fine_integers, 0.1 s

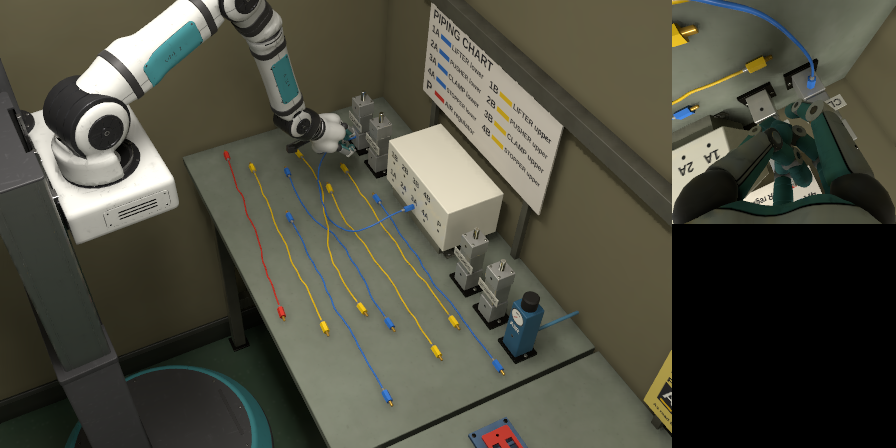R 689 167 98, 69 18 -70, 68 18 71, 21, tips 0 31 91, 15 -5 147, -3 -9 125, 7 -13 108, -15 -5 146. Base. Camera -77 -1137 1398, 34 60 -73, 87 -49 0
68916,16669,9771,15483,20031,8324,2052,0,3126,9077,1516,-532,14684,-257,-863,12507,730,-1254,10776,-1514,-523,14646,0,0,0

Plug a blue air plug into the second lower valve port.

68643,13531,10096,13982,21494,9061,2866,0,2822,9955,1500,-537,14675,-1114,-1500,11190,1236,-1616,9397,-1448,-485,14713,23,8,-2
